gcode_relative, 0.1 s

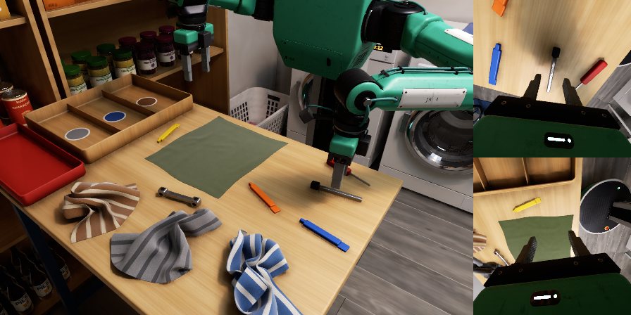R 563 -111 179, 0 0 -100, -99 -13 0, 67. L 576 353 54, -1 0 -100, -97 -23 1, 46. Base. Camera 1194 588 551, -61 -54 -58, -66 75 -1

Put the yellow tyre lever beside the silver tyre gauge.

T1 G91 G1 X5.0 Y-1.9 Z-3.5 A0.1 B0.1 C-3.4 S66.7
T2 G91 G1 X-0.3 Y-0.3 Z-1.6
